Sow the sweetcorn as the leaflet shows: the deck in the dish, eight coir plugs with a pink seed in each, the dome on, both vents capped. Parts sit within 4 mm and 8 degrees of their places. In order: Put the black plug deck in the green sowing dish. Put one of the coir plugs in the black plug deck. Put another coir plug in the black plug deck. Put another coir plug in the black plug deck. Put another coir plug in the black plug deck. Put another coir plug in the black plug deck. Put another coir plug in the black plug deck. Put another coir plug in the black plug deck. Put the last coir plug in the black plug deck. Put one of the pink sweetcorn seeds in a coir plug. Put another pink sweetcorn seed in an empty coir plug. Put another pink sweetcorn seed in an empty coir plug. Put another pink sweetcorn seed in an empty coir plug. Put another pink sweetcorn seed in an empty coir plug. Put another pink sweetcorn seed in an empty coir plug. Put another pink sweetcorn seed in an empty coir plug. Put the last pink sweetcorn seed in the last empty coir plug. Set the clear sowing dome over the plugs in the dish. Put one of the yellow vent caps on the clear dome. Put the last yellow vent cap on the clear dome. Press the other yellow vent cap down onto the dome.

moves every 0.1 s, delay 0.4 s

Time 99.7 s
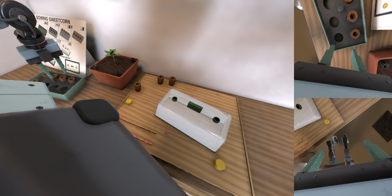C548 R558536239500600500570500428110e609518194 L402570348492599508570500572046e370506277 E546548

L548494490500515499500
L548495492499516499500
L546496493499516500504
L543498494500516500500
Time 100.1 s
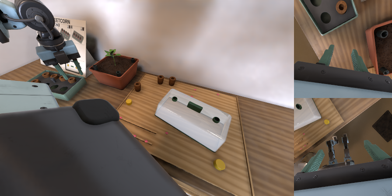C548 R558536239500600500570500428110e609518194 L422569344494599509583500555049e371506285 E546548

L539499494500516499500
L536499495500516499497
L533498497500515500500
L528499499500512500500e521523532
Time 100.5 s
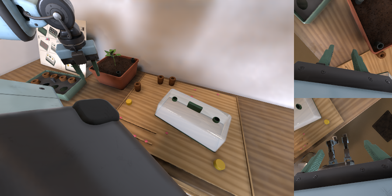C548 R558536239500600500570500428110e609518194 L443567340496599510594500534052e376510300 E546548

L523500501500510499500e517503518
L521500501500509499500
L520500501500508500500e516469502
L528501504500511500500e525456500
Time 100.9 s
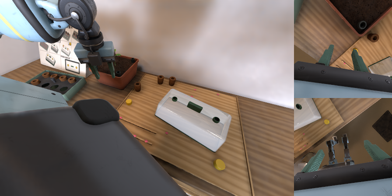C548 R558536239500600500570500428110e609518194 L459566338498599511599500511050e384520318 E546548

L539500509500514499500
L545501515500514499500
L545504520500512500500e546478514
L541505525500509500500
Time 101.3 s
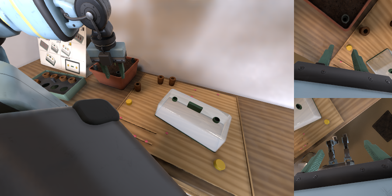C548 R558536239500600500570500428110e609518194 L469566338500599511600501496050e395509322 E546548

L539504529500508499500
L538503531500507499500
L538504531500506499500
L538506530501506499500
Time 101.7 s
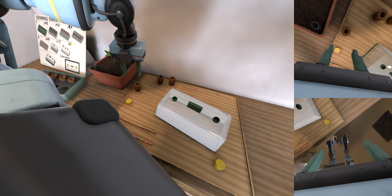C548 R558536239500600500570500428110e609518194 L486567344501599511598501478050e410499326 E546548

L537507529501507499500
L531513525501505499500e533513512
L523521519501503500500e523520513
L513525513501502500500
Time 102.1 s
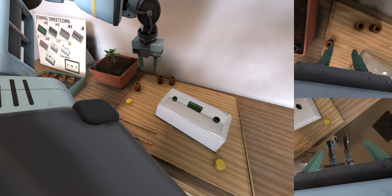C548 R558536239500600500570500428110e609518194 L502569356503600509595500468050e428496331 E546548

L505523507
L501517502
L500512500
L500506501
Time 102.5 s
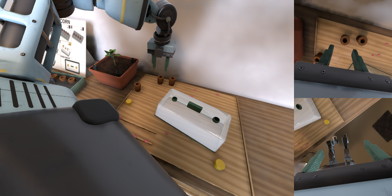C548 R558536239500600500570500428110e609518194 L516575366504599509592500461050e443502337 E546548

L500502501
hold
hold
L500503500500500500503
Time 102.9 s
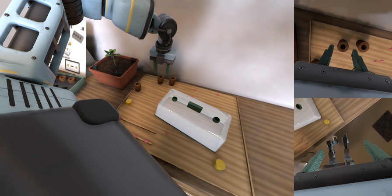C548 R558536239500600500570500428110e609518194 L518583368504599510592500460050e446506338 E546548

L500507500500500500496
L500512500500500500495
L500514500
L500512500
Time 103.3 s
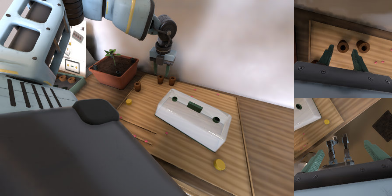C548 R558536239500600500570500428110e609518194 L518584368504599510592500460050e446506338 E546548

L500508500
L500505500
L500502500500500500496
hold
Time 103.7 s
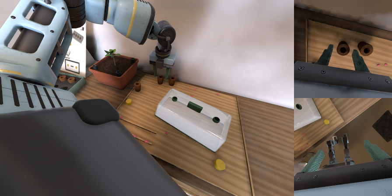C548 R558536239500600500570500428110e609518194 L518589368504599510592500460053e447507339 E546548

hold
hold
hold
L500500500500500500495
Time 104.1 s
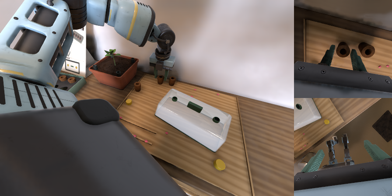C548 R558536239500600500570500428110e609518194 L518591368504599510592500460044e447508339 E546548

hold
L500500500500500500495
hold
L500500500500500500495
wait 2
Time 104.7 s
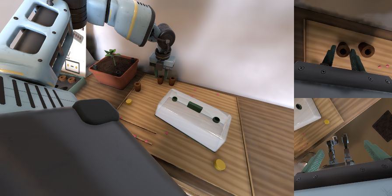C548 R558536239500600500570500428110e609518194 L518591368504599510592500460039e447508339 E546548

hold
L500497500
L500492501
L500485501
L499479500
L500471500
L500467498
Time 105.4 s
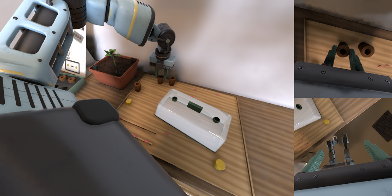C548 R558536239500600500570500428110e609518194 L518590368504599510592500460034e447508339 E546548

L494464494500499500500
L486465489499498500500
L474474482499496500500
L466486475500494500500
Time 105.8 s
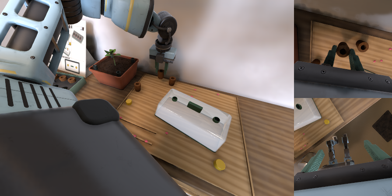C548 R558536239500600500570500428110e609518194 L518579368504599510592500460034e446505338 E546548

L461494471500493500500
L460498471499492501500e456506493
L459499471499492501500
L459499470500492501500
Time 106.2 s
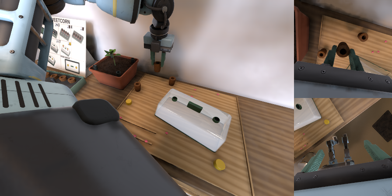C548 R558536239500600500570500428110e609518194 L510567362504599510593500464034e437499334 E546548

L459499472500491501500
L458500475499490500500
L455500480499487500500
L455500486500484501500
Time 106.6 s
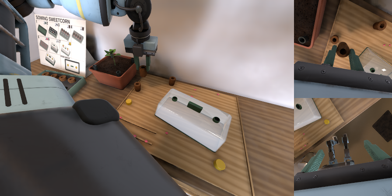C548 R558536239500600500570500428110e609518194 L490565348503599511597500476034e413502330 E546548

L458500492500483501500
L463501496499484501500
L475501499499489501500
L487501501500494502500
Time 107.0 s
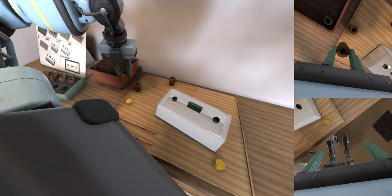C548 R558536239500600500570500428110e609518194 L474565339502599511600499492034e398513327 E546548

L492501501500495502500e499510500
L492501500500496500500e497508497
L492501500500496500500
L493500501500496500500e494500496
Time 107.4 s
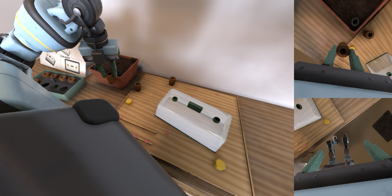C548 R558536239500600500570500428110e609518194 L461565338500599510599499510034e391541327 E546548

L493500501500497500500e494498495
L493500500500497500500
Re500501500 L493501500500497500500e494500495
L493500501500497500500
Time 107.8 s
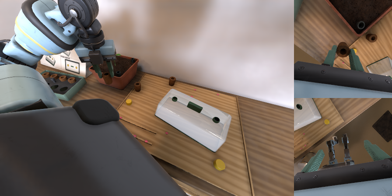C548 R558536239500600500570500428110e609518194 L458565338498599511599500517034e390545327 E546548

L490500501500495500500e491498493
Re500498498 L486500502500494500500e488497488
L483501502500493501500
L482501502500492500500e487500487
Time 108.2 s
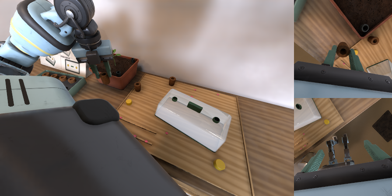C548 R558536239500600500570500428110e609518194 L455566338498599510598500521034e387545324 E546548

L482500502500492500500
Re500500499 L473501503500490501500e482499478
L462501505500486500500e476500469
Re500502502 L454502506500483500500e475501463
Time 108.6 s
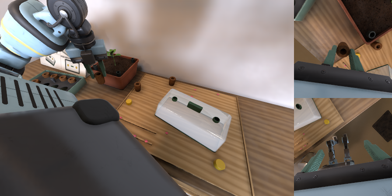C548 R558536239500600500570500428110e609518194 L449566339497599510595500530034e383545320 E546548

L453503507501482500500
Re500502501 L452504508500483501500e481503465
L452504510500484501500e483495465
L452504510500484500500e486494467
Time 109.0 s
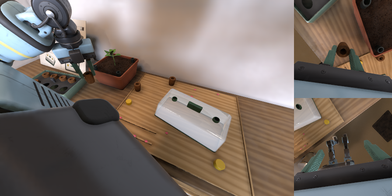C548 R558536239500600500570500428110e609518193 L435566341495599509589500547034e375545311 E546548

L453503510501484500500
L452504511500484501500
L451504512500484501500
L451505512500484500500
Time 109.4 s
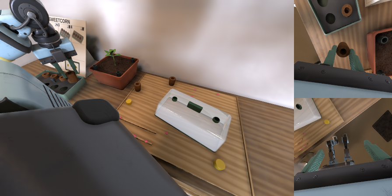C548 R559537239500600500570500428110e609518194 L412569345493599507572500569034e366545292 E546548

L451505511501484500500e497497488
L451505512501484501500
L452505512500485501500
L459510510500487500500
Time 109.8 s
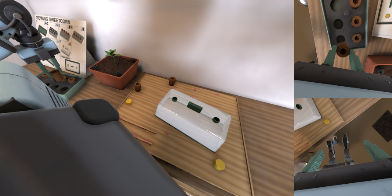C548 R558536239500600500570500428110e609518194 L394570349491599506556500583034e363546285 E546548

L468516508500489500500
L480520505501493501500
L491520502501497501500
L497516500
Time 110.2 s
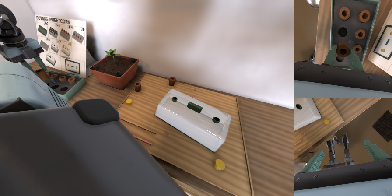C548 R558536239500600500570500428110e609518194 L373572354490599503535500594034e362545282 E546548

L500510500500499500500
L501505500
hold
L500500500
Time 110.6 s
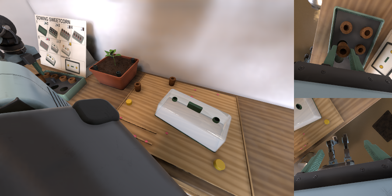C548 R559536239500600500570500428110e609518194 L365581356489599503527500596034e362546280 E546548

hold
L500500500
L500502500
L500504499
L500505499
L500506499
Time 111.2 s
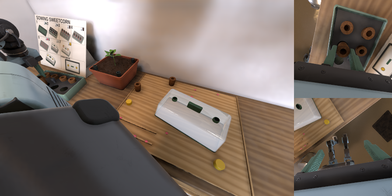C548 R558536239500600500570500428110e609518194 L365582356489599503526500597034e362547280 E546548

L501506500
L501506500
L501505500
L500505500
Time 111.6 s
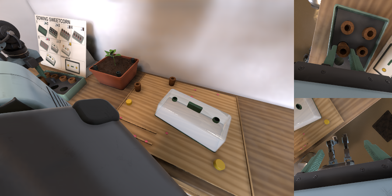C548 R558536239500600500570500428110e609518194 L365584355489599503526500597034e362547279 E546548

L500506500
L500506500
L500505500
L500505499
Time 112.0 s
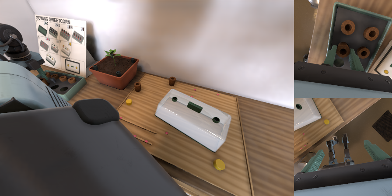C548 R558536239500600500570500428110e609518194 L366586355489599503526500597034e362548279 E546548

L500506499
L500506500
L500505500
L500505500
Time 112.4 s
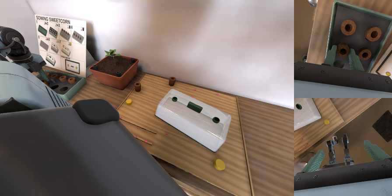C548 R558536239500600500570500428110e609518194 L365589355489599503526500597034e362548278 E546548

L500500500
hold
hold
hold
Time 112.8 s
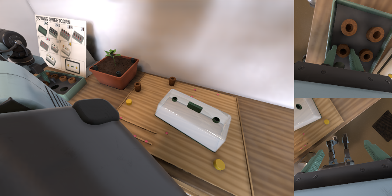C548 R558536239500600500570500428110e609518194 L366591355489599503526500597035e362549278 E546548

hold
hold
L500500500500500500514
L500500500500500500508
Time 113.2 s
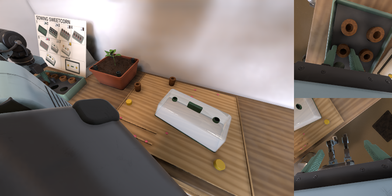C548 R559536239500600500570500428110e609518194 L366591355489599503526500597034e362549278 E546548

hold
hold
hold
hold
L500500500500500500505
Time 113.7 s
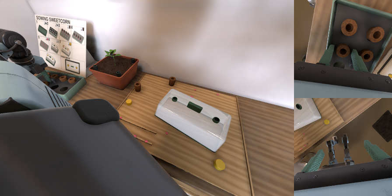C548 R558536239500600500570500428110e609518194 L366591355489599503526500597048e362549278 E546548

hold
hold
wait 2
L500500500500500500503
L500500500500500500503
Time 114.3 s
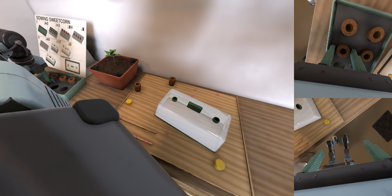C548 R558536239500600500570500428110e609518194 L366591355489599503526500597043e362549278 E546548

L500500500500500500496
hold
L500499500
L500496499
L500491499
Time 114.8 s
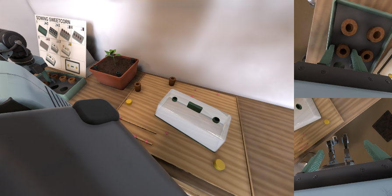C548 R558536239500600500570500428110e609518194 L366591355489599503526500597046e362549278 E546548

L500484500
L502478501500501500500
L506472500500502500500
L514472497500505500500
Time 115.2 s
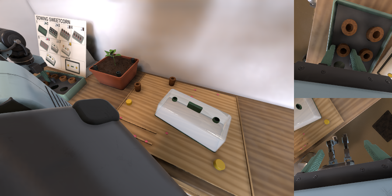C548 R558536239500600500570500428110e609518194 L366590355489599503526500597042e362549278 E546548

L527478493500510500500
L538485491499513500504
L544491491499515500500
L547494491500517500500
